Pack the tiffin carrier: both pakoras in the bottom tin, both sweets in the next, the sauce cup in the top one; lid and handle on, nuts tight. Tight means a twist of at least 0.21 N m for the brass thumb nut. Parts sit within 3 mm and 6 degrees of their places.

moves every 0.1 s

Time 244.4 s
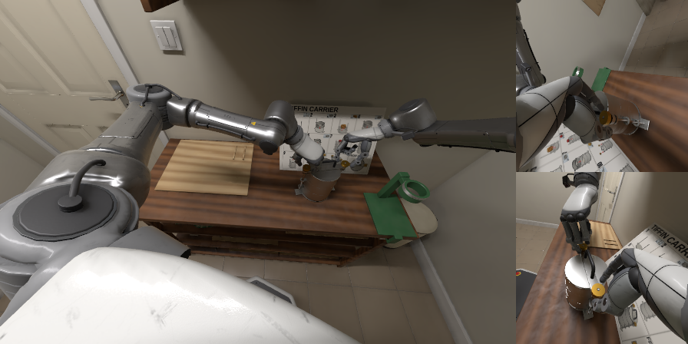C551 R583619360483594471413500549023t514524634i517578636m507547580r489544571e620536287 L545619354517594530413500549022t514476634i517422635m507453580r489457571e429562356 E525551

hold
hold
hold
hold
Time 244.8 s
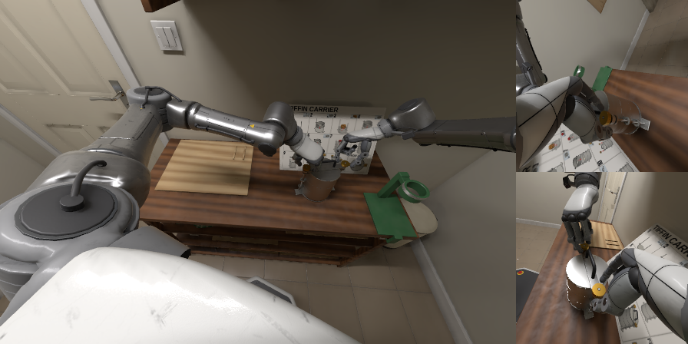C551 R583619360483594470413500548023t514524634i517578636m507547580r489544571e619536288 L545619354517594530412500548022t514476634i517422635m507453580r489457571e428563357 E525551

hold
L500499498
R501499497 L501499498
L501499498
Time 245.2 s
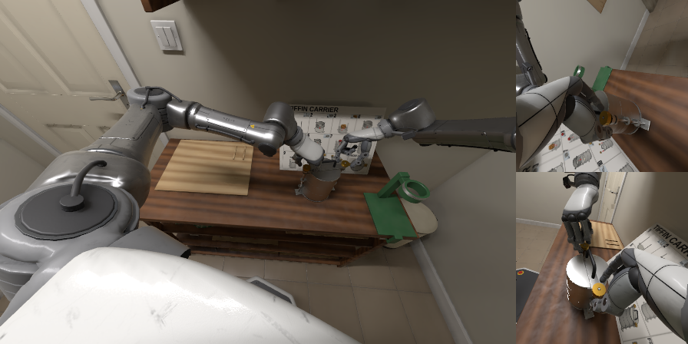C551 R583619360483594470413500549023t514524634i517578636m507547580r489544571e620536288 L545619354517594530412500548022t514476634i517422635m507453580r489457571e428563357 E525551

hold
hold
Rt500501500i499498500 Lt500498500
Rt501505500i500495500 L500500499500501501500t501494500i500504500
R499500498i500494500 Li500507500
